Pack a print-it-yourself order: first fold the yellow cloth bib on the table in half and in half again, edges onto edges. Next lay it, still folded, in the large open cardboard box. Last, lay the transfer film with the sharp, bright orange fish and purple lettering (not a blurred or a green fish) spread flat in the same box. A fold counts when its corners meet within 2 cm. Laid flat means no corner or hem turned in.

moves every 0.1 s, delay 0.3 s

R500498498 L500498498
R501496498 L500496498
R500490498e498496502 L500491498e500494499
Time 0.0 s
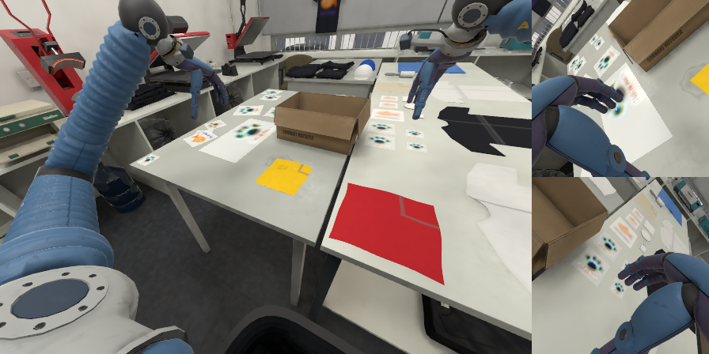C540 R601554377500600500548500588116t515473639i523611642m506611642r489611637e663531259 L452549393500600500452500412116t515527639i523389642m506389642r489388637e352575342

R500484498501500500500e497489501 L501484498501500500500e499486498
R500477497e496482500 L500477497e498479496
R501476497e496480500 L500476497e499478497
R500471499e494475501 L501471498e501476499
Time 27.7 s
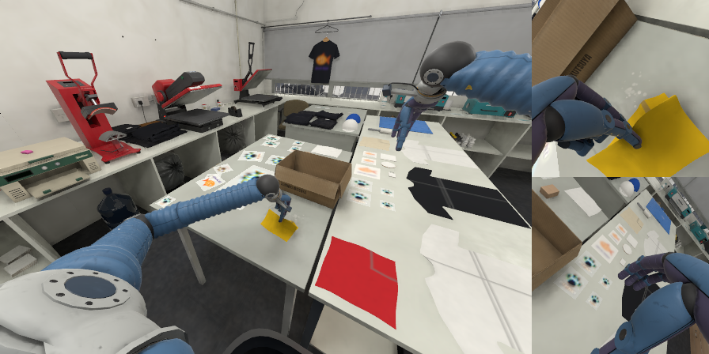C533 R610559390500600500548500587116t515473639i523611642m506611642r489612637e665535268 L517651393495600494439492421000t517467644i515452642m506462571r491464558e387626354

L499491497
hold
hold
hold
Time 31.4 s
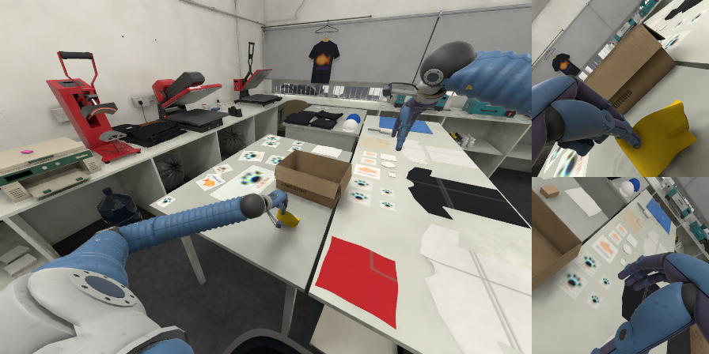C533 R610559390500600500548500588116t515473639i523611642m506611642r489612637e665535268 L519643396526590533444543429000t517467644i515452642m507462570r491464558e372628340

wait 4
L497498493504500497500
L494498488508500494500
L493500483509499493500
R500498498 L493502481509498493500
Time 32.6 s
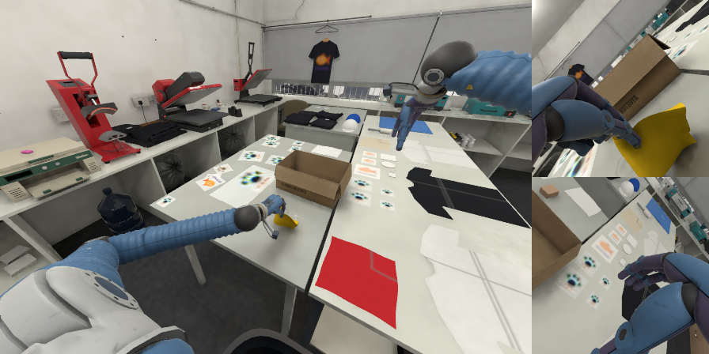C533 R610558390500600500548500587116t515473639i523611642m506611642r489612637e665535269 L516644390535582546451557434000t517467644i515452642m507462570r491464558e365634328

L497508487e498513480
L499502495502499499500e500506493
Le501501500
hold
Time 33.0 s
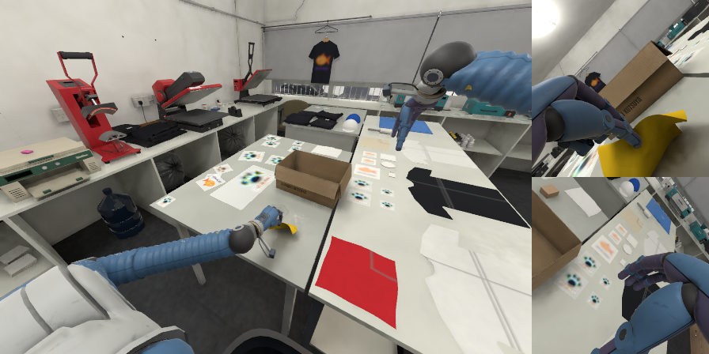C533 R610559391500600500548500588116t515473639i523611642m506611642r489612637e665535269 L514649382538575554457566439000t517467644i515452642m507462570r491464558e363641316

hold
hold
hold
L500499498
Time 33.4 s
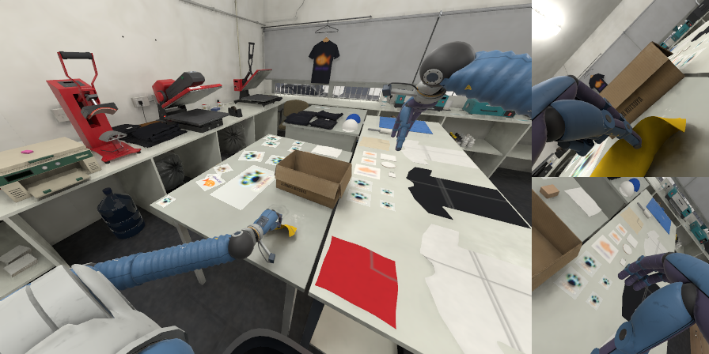C533 R610559391500600500548500588116t515473639i523611642m506611642r489612637e665535269 L514649382538574555458567439000t517467644i515452642m507462570r491464558e363641315

L497504494502500499500
L493510490503500498500
L491514486505500497500
L491514486506500496500
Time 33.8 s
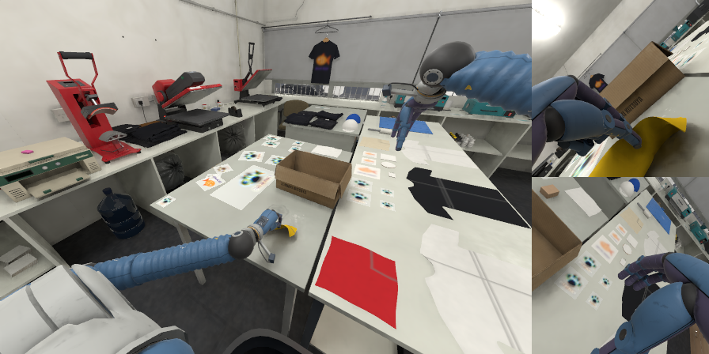C533 R610559391500600500548500587116t515473639i523611642m506611642r489612637e665535269 L513649381538574555458567439000t517467644i515452642m507462570r491464558e362641314

L492514487506500496500
L493513489506500496500
L494510491505500496500
L495507493504500497500
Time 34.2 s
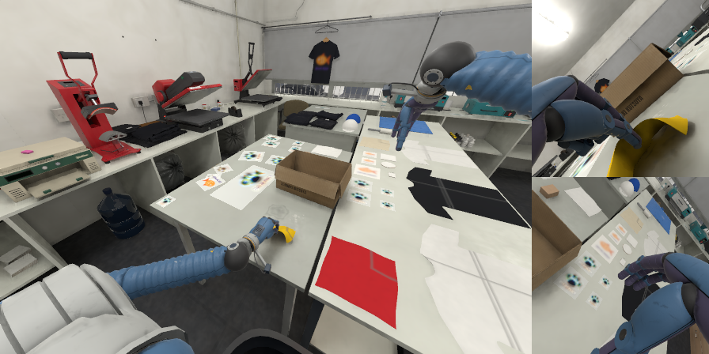C533 R610559390500600500548500587116t515473639i523611642m506611642r489612637e665535269 L510655377542568560461573444000t517467644i515452642m507462570r491464558e359646300

L497503495
hold
L500498499501500500500
hold
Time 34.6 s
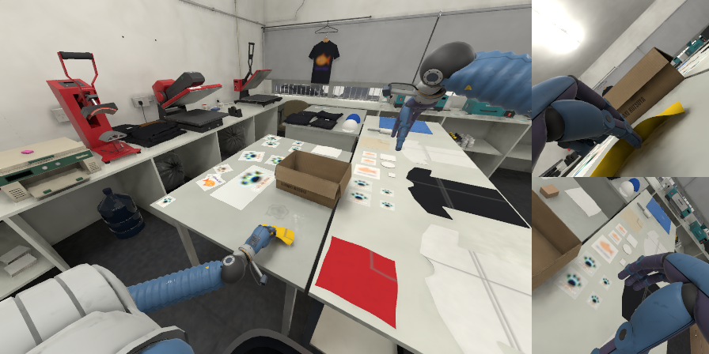C533 R610559391500600500548500588116t515473639i523611642m506611642r489612637e665535269 L508659374545562564465578449000t517467644i515452642m507462570r491464558e358650289

hold
L498495502498500501500
L495493505497500502500
L491492508496500503500
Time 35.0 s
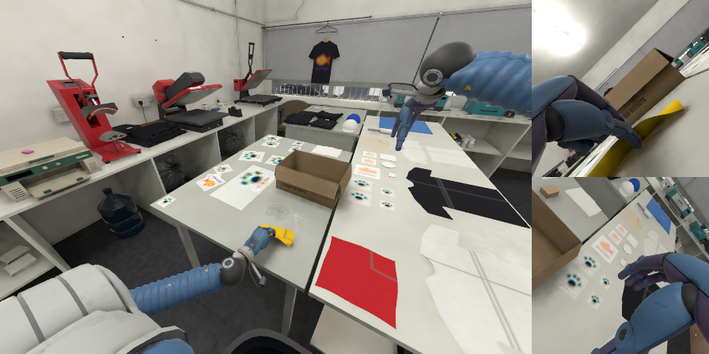C533 R610559391500600500548500588116t515473639i523611642m506611642r489612637e665535269 L507659374545561565465579450000t517467644i515452642m507462570r491464558e358650288

L489493508496500503500e487477522
L486494507497500502500e486476516
L484496506498500502500e486479508
L484498504e487483501
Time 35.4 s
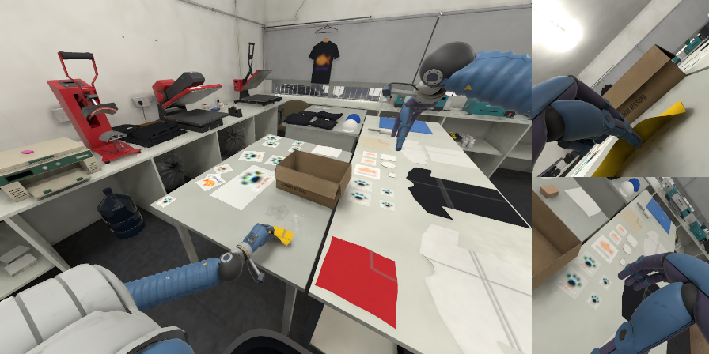C533 R610559391500600500548500587116t515473639i523611642m506611642r489612637e665535269 L504658376543566562462575446000t517467644i515452642m507462570r491464558e354642296

L486500502e490488497
L492499501e494494497
Le499500499
L500499499
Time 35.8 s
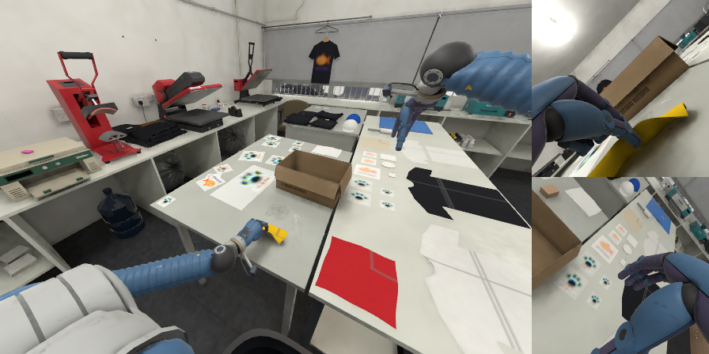C533 R610559391500600500548500587116t515473639i523611642m506611642r489612637e665535269 L498657379542568560461573444000t517467644i515452642m507462570r491464558e348634297

hold
hold
L499501496506500496500
L497504493511500492500e514539443
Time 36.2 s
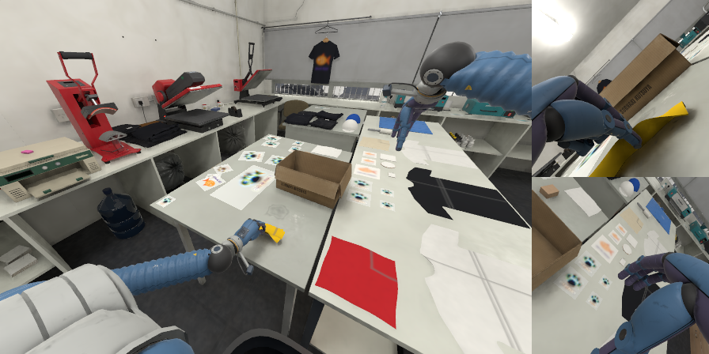C533 R610559391500600500548500587116t515473639i523611642m506611642r489612637e665535269 L496657379542568560461573444000t517467644i515452642m507462570r491464558e348634297

R500498497 L496506491513500491500e522548429
L497506493512500492500e529546429
L498505495507500495500e523531453
R501498499
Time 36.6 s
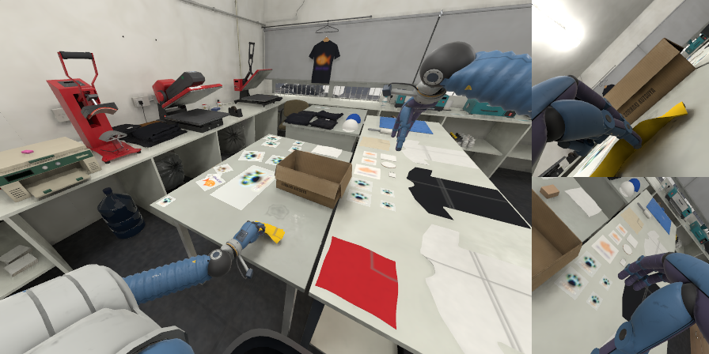C533 R610559391500600500548500587116t515473639i523611642m506611642r489612637e665535269 L496658378546559566466581452000t517467644i515452642m507462570r491464558e352646278

L500500500
hold
hold
hold
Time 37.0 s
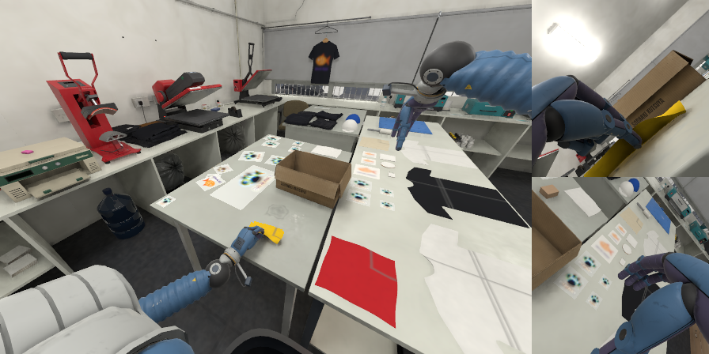C533 R610558391500600500548500588116t515473639i523611642m506611642r489612637e665535270 L495659377550550571471586459000t517467644i515452642m507462570r491464558e357653266

L501497498
R501499498
hold
hold
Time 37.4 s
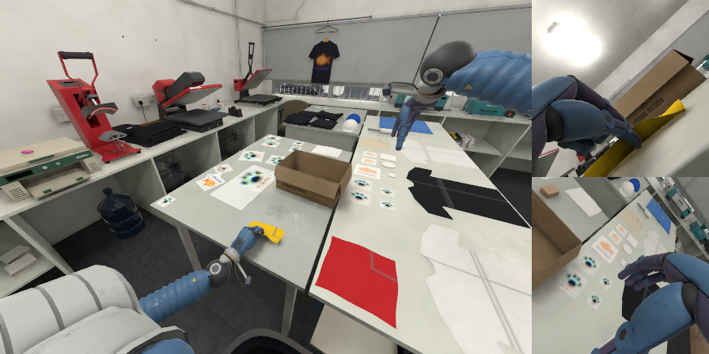C533 R610558391500600500548500588116t515473639i523611642m506611642r489612637e665535269 L495660377550550571471586459000t517467644i515452642m507462570r491464558e358653266

hold
Lt501466494
Lt500475496i504521488m500502500r500501503
Lt499491500i502506496m500503504r500502506
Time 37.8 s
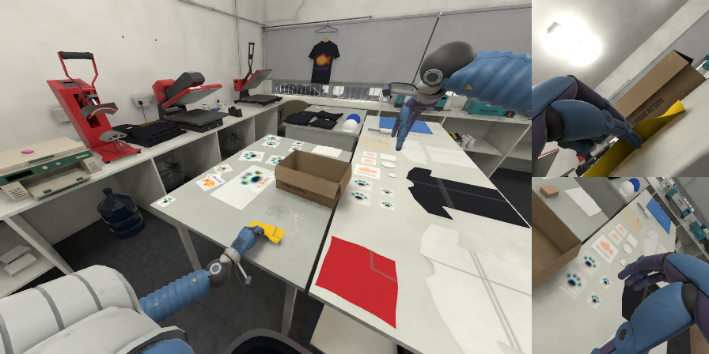C533 R610558391500600500548500587116t515473639i523611642m506611642r489612637e665535269 L495659377550550571471586459000t517467644i515452642m507462570r491464558e357653266

Lt498502500i500496499m500505507r500505509
Lt497504500i499495500m500503506r500503509
Lt497505500i499496500m500501506r500501507
Lm500500506
Li500499500m500501504
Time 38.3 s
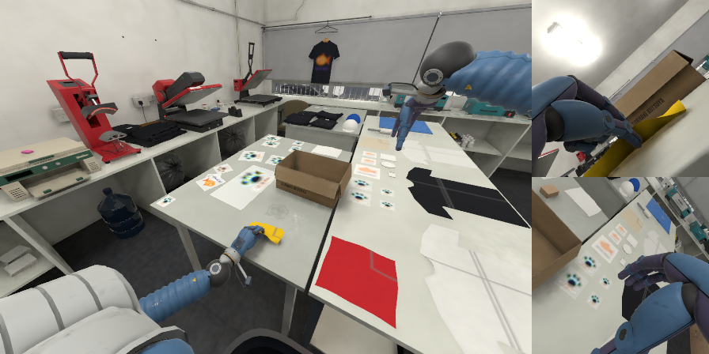C533 R610558391500600500548500587116t515473639i523611642m506611642r489612637e665535269 L495659377550550571471586459000t517469644i515449641m506466575r491469567e357653266

Lm500500503
Li500501500m500500503
Lt497502499
Lt496502499
hold
L501498499t498497500i500503500
L502498501t499495499i500505500
L502497502i500505500
Lt499495499i500505500
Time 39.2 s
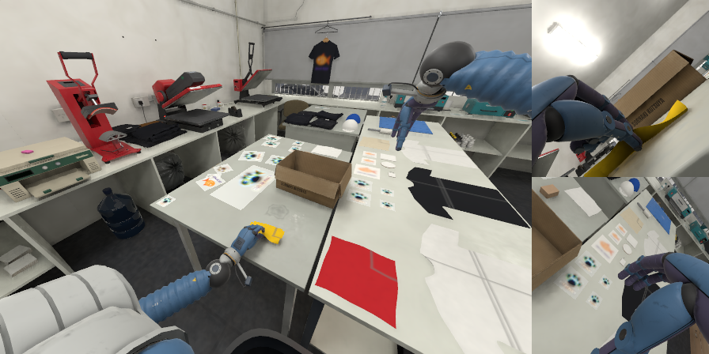C533 R610558391500600500548500587116t515473639i523611642m506611642r489612637e665535269 L495659377550550571471586459000t516469644i515446642m506466578r491468571e358653266

Lt499495499i500506499
Li500507499
Lt499495500i501508497r500500499
Lt500482498i504519491m500500499r500500497
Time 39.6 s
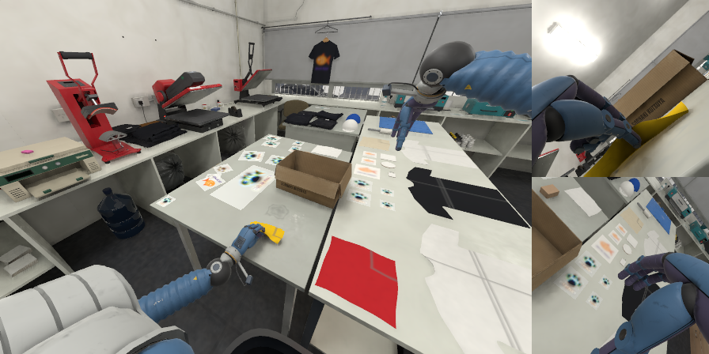C533 R610558391500600500548500587116t515473639i523611642m506611642r489612637e665535269 L496659378550550571471586459000t516466644i515450643m506466578r491468571e358653267

Lt501469495i506529484m500500496r500500496
Lt501465493i505532481r500500496
Lm501500496r500499496
Lm501500496r500499496
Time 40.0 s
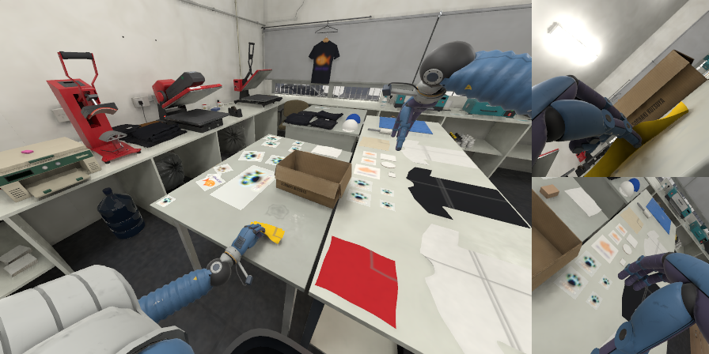C533 R610558391500600500548500587116t515473639i523611642m506611642r489612637e665535269 L496659378550550571471586459000t518465644i517451644m506465577r491468568e358653267

Lr500499496
L501493501497500503500m500500496r500499497
L503487503493500505500r500499497
R501498499 L504483505490500507500m500500496r500499497
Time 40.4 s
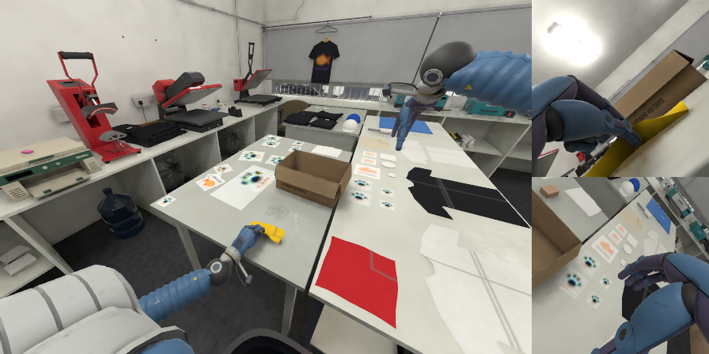C533 R610558391500600500548500587116t515473639i523611642m506611642r489612637e665535269 L496659378550550571471586459000t517465644i515451643m507465575r491467563e358653267

L505482506488500508500r500499497
L505481507488500509500m500500496r500498498
L505482507488500509500
L506483506489500508500
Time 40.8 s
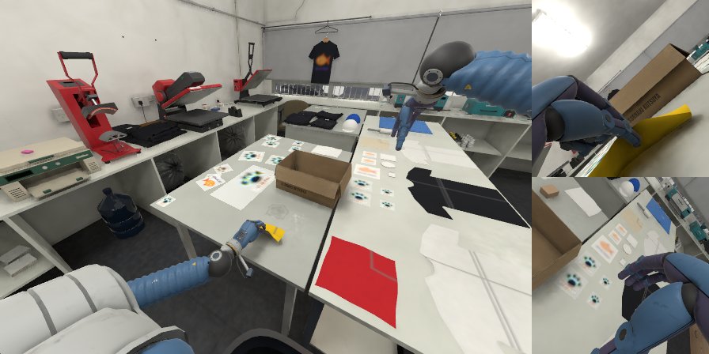C533 R610558391500600499548500588116t515473639i523611642m506611642r489612637e665535269 L497654380545563563464577448000t517465644i515451643m507465574r491466559e349638292

L505486506491500507500m500500496
R500498498 L503491503494500504500
hold
Lm500500496
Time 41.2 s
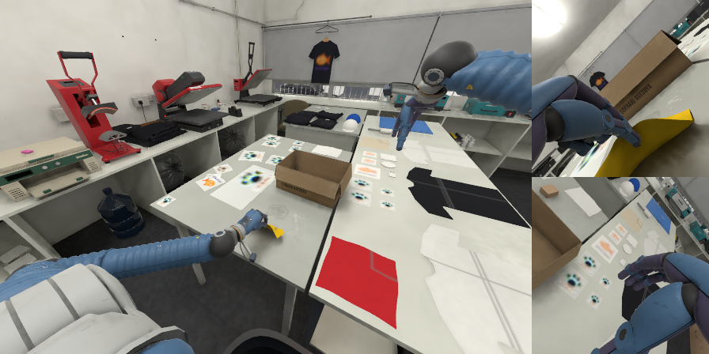C533 R610558390500600500548500587116t515473639i523611642m506611642r489612637e665535268 L499649383536577552456564437000t517465644i515451643m506465573r491464558e348623313

hold
hold
Lm501500496
L501498500500500501500
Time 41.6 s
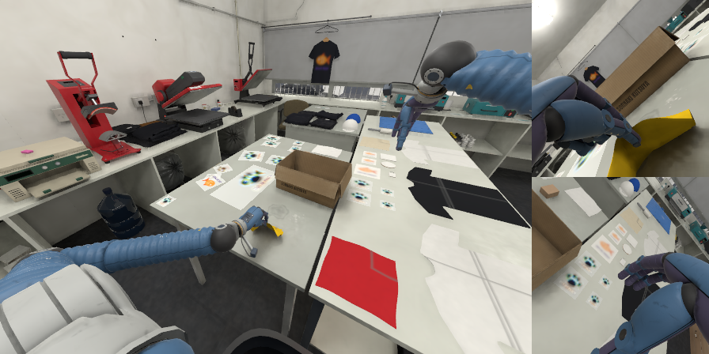C533 R610558390500600500548500587116t515473639i523611642m506611642r489612637e665535269 L499648383535579550455562435000t517464644i515451643m506465571r491464558e348622315

L502493501498500502500e502491512
L503486503496500503500
L504482506495500504500
L505482506494500504500
L504482506495500504500
